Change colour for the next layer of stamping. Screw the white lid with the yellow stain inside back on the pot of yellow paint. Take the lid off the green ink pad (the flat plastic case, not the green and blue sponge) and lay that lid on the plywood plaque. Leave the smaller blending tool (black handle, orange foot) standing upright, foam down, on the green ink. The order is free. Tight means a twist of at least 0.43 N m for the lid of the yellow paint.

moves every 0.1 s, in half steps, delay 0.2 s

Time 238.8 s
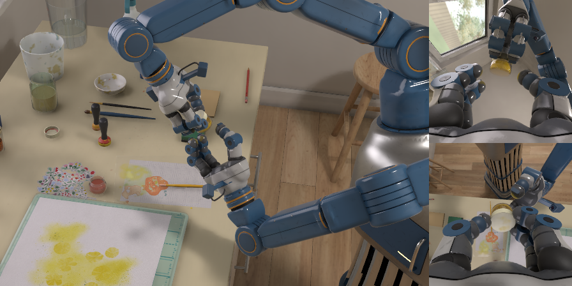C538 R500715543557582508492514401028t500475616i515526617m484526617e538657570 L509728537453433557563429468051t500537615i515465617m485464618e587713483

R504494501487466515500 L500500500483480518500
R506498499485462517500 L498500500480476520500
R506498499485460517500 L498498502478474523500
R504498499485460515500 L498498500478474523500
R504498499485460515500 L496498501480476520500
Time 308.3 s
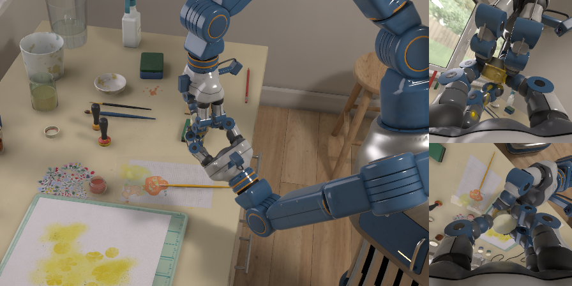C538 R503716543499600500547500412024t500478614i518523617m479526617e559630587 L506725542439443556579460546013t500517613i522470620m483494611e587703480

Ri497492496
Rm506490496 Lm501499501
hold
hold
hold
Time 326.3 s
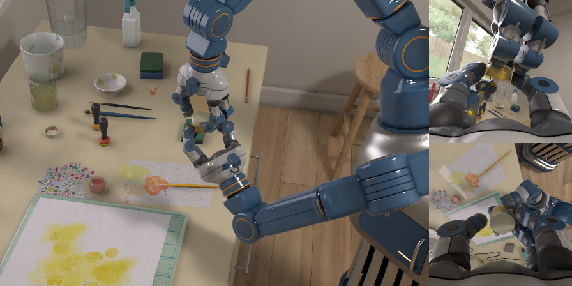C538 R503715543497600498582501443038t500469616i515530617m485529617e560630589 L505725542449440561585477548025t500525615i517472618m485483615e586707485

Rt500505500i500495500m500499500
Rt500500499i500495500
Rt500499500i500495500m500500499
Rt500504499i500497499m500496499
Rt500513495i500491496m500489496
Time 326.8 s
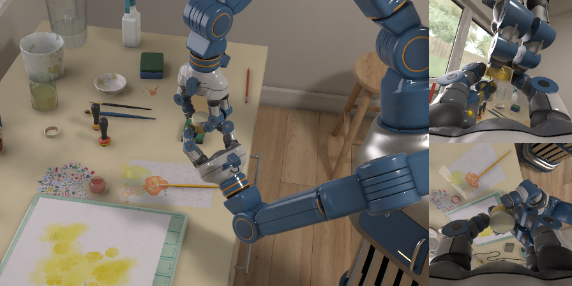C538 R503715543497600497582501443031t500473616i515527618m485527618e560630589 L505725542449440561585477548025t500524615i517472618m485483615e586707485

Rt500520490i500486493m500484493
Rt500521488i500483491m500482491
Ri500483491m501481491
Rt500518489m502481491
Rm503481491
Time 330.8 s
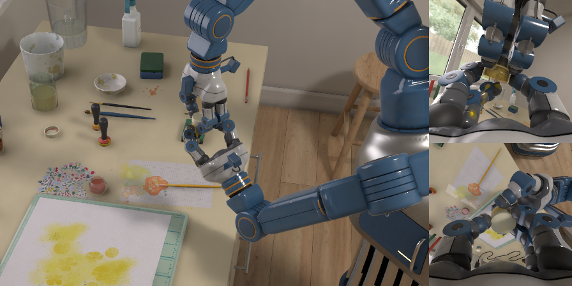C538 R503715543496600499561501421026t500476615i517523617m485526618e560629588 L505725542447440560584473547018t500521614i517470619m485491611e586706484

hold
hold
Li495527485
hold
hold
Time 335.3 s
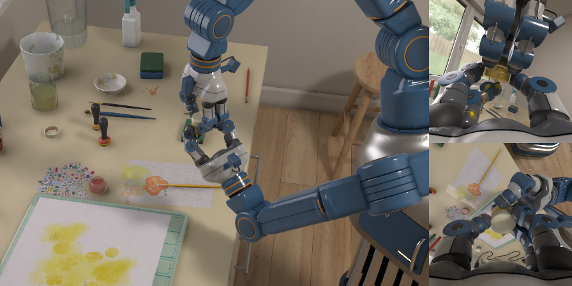C538 R503715543496600499561501421026t500476615i516523617m485526618e560629588 L505725542447440560584473547019t500522615i517471619m485491611e586706484

R500498500500518500500t501518490
R500498500500516500500t501518490m507480488 L502502502
R500498502500512500500t501518490
Rt501518490
Rt501518490 Lt500488494i498528483
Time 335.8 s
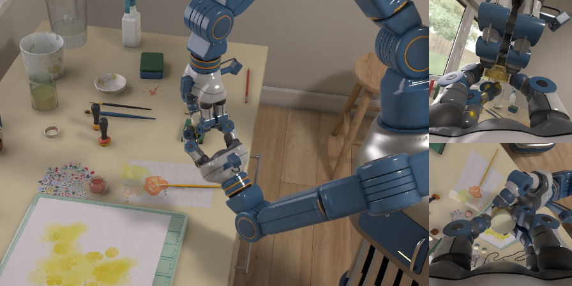C538 R503716543496600500553501415026t500476615i516523616m485526618e560629587 L505725542447440560584473547019t500522615i515470619m485491611e586706484

Rt501518490i482487491
Rt501518490
Rt501518490
Rt501518490
Rt501518490 Li499528484
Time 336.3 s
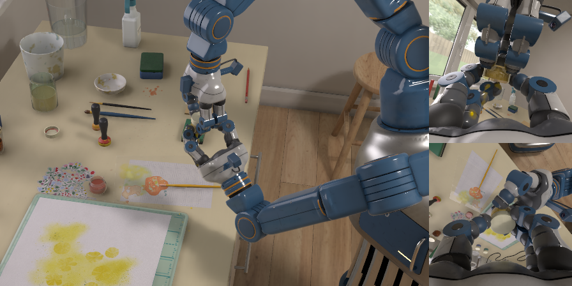C538 R503716543497600500551501414026t500476615i516522616m485526617e560629587 L505725542447440560584473546019t500522615i515470619m485491611e586706484

Rt501518490
Rt502518490
Rt502518490
Rt502518490
R500498500500506500500t502518490
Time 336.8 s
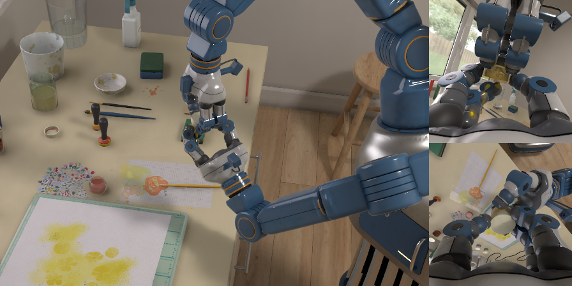C538 R503716543497600500551501414026t500476615i516522616m485526617e560629587 L505725542447440560584473547019t500522615i515470619m485491611e586706484

R500498500500514500500t502518490 Lt500489495i499529483
R500496500500514500500t502518490i481488491
R500496500t502518490m506479488
Rt502518490
Rt502518490
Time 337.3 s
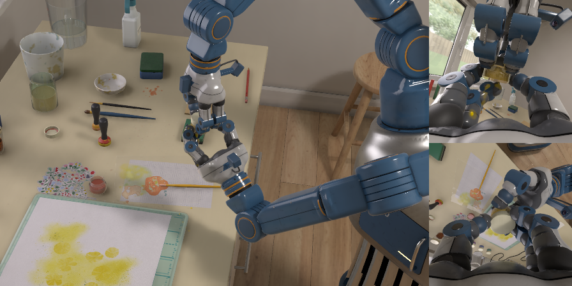C538 R503716543497600500547501411026t500476615i516522616m486526617e560629587 L505725542447440560584473546019t500522615i515470619m485491611e586706484

Rt502518490
Rt502518490i481489492
Rt502518490 Li500529483
Rt502518490
Rt502518490
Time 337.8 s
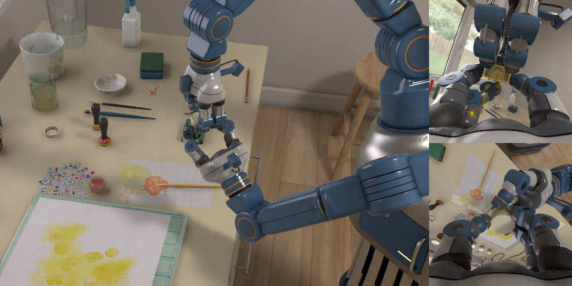C538 R503716543497600500546501411026t500476615i516522616m486526617e560629587 L505725542447440560584473546019t500522615i515470619m485491611e586706484

Rt502518490
Rt502518490
Rt502518490
Rt502518490
R500498500500510502500t502518490
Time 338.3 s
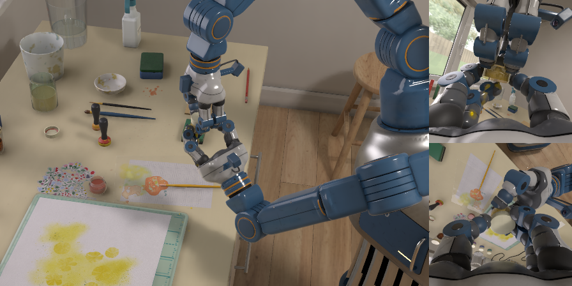C538 R503716543497600500546501411026t500476615i516522616m486527617e560629587 L505725542447440560584473546019t500522615i515470619m485491611e586706484

R500498500500514502500t502518490 Li501529483
R500496500498510500500t502518490m505478488
Rt502518490
R502498498500504500500t502518490 Lt500488495i499529483m500501500
Rt502518490
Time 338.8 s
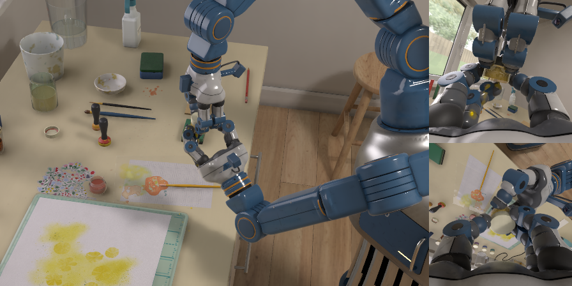C538 R503716543496600500542501409026t500476615i515522616m485526617e560629587 L505725542447440560584473546018t500522615i518471619m485491611e586706484

Rt502518490
Rt502518490
Rt502518490 Lt500487494i496529483m500501499
Rt502518490
Rt502518490
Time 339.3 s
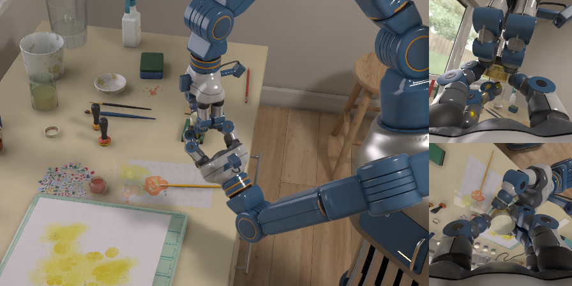C538 R503716543496600500541502409026t500476615i515522616m485526617e560629587 L505725542447440560584472547017t500521615i520472618m485492611e586706484

Rt502518490
R500498498500498500500t502517490i483490492m506479488 Lt500491496i497521490
R500498498500486500500t502516491i484491493m506480489 Lt500497499i499507498
R500498498498476500500t502515492i485491494m507481490 Lt500501500i500499500m500499500
R502498498498472500500t502514493 Lt500502500m500498501
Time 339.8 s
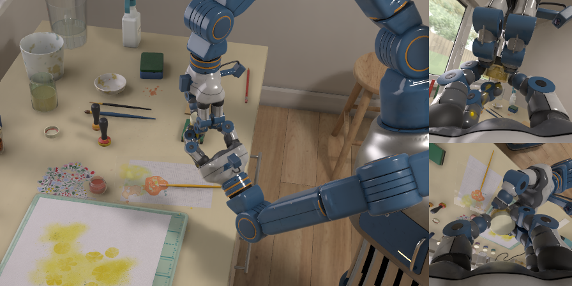C538 R503716543496600500542502409026t500476615i515522616m485526617e560629587 L505725542447440560584472547017t500521615i520472618m485492610e586706484

R502498498500474500500t502514493i488491495m509483491 Lt500503500i500500499m500497501
Rt502514493 Lt500503500i499499499m500496501
Rt502514493 Lt500507500i497496499m500489503
Rt502514494 Lt500512500i497490499m500480505
Rt502513494 Lt500515500i496486498m500480505
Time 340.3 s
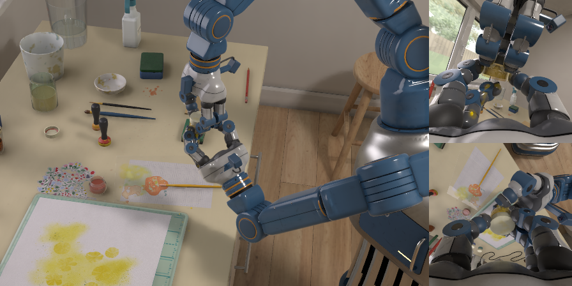C538 R503716543496600499559502419026t500476615i513523617m482525617e560629587 L505726542447440559584473547022t500524616i522468618m485490611e586707484

Rt501513494 Li495487498m500480504
R500500502500498500500t501514493i490491495m511484492 Li495494499m500486503
Rt501514493 Li497501500m500490502
Rt501514493 Li499506501
Rt501514493
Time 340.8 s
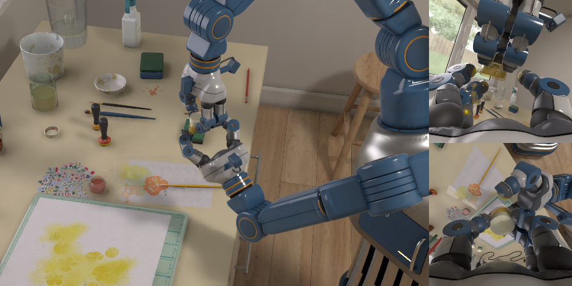C538 R503716543496600499560502420026t500475616i513523617m482525617e560629587 L505726542447440559584473547055t500539616i516455616m485468616e586707484

Rt501514493 Lm500498500
Rt501514493
hold
hold
hold
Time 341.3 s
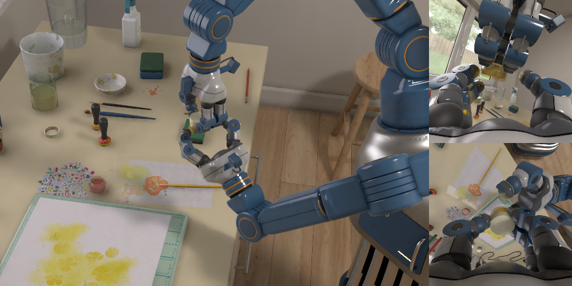C538 R503716543496600499560502420026t500475616i513523617m482525617e560630587 L505726542447440559584473547056t500540616i515460617m485462617e586707484

R498494502 Lt500504500i500497500m500496500
R495488505 Lt500510500i500491500m500490500
R491484514498504500500t501514493i491491495m512485491 Li500491500
R484482522498510500500
R470482534498520500500
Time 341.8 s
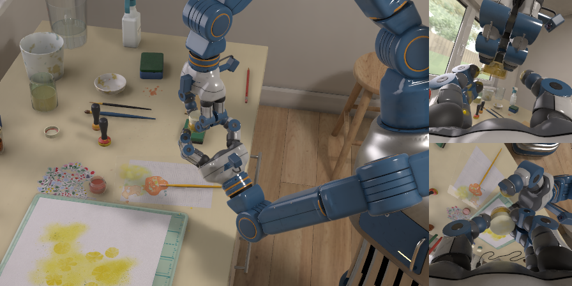C538 R502715543496600499560502420026t500475616i513523617m482525617e560629588 L505726542447440559584473547062t500543616i515459617m485459618e586707484

R455488543498530500500
R448504549496540501500
R446518549494550503500 L500500500498500502500
R449528543494556503500 L500498500499498504500
R451536532494556503500t501514493i492491495m513485492 L500498500497498507500
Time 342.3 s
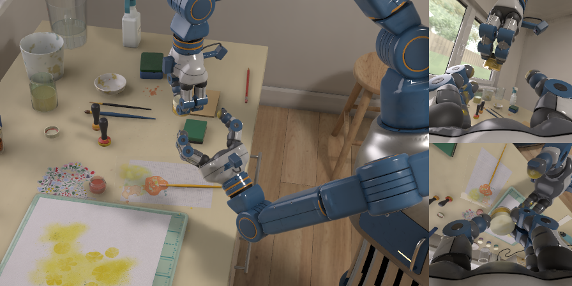C538 R493712553496600498540500409026t500475616i513523617m482525616e559631590 L505726542447440559584473547075t500550616i515452617m485452617e586707484

R452544528494558503500 L500498498494498511500
R452548526494560503500 L499498496493496516500
R454550525494560503500 L497496496491494518500
R454550525493560503500 L498496498491494518500
R454550525493560503500 L498496498491496518500
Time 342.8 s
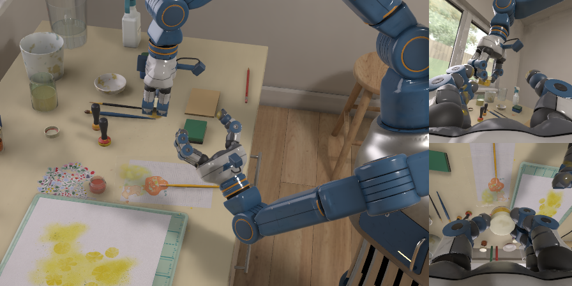C538 R479723562491600496487495401026t500475616i514523617m483525617e551639589 L505725542451438561584482550075t500550616i515452617m485452617e586708485

R456550523494560503500 L498496498491496518500
R456550523494560503500 L500496498491494516500
R456548523495558505500 L499496496492496514500
R456550525495556505500 L499496496496498511500
R458556523494552503500 L500498500497498507500
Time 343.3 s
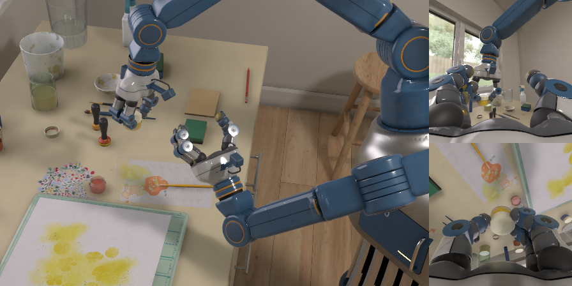C538 R466737569487599496435489425026t500475616i514523617m483526617e542650586 L504724541458436564583501555075t500550616i515452617m485452617e586711489

R460562522494548503500
R461564522496544503500
R463566521496540503500
R465566521496534503500
R473562518496526503500
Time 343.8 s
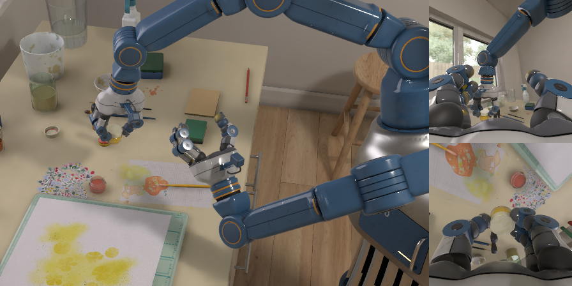C538 R454753575483599499408484464026t500475616i514523617m483526617e534667582 L504724541460435565582507557075t500550616i515452617m485452617e586712490

R480554512498518502500i492492496m513485492
R489544506
R496536503500502500500
R500526500
R500516500
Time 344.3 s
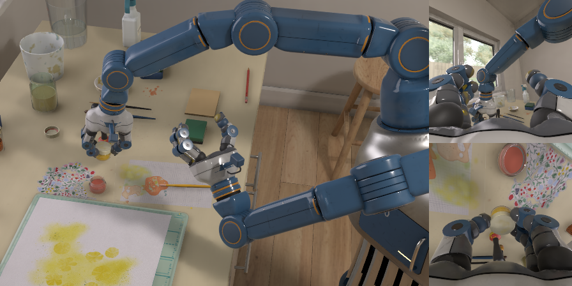C538 R448769579482598501403482485026t500475616i514523617m484526617e530687581 L504724541460435565582506557075t500550616i515452617m485452617e586712490

R500506500
hold
hold
hold
hold
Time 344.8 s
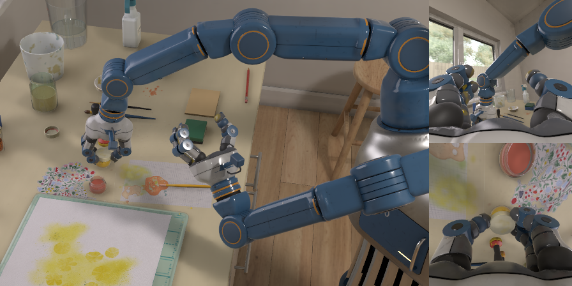C538 R448773579482598501403483486026t500475616i515523617m485526617e529691581 L504724541460435565582506557075t500550616i515452617m485452617e586712490

hold
hold
hold
hold
hold
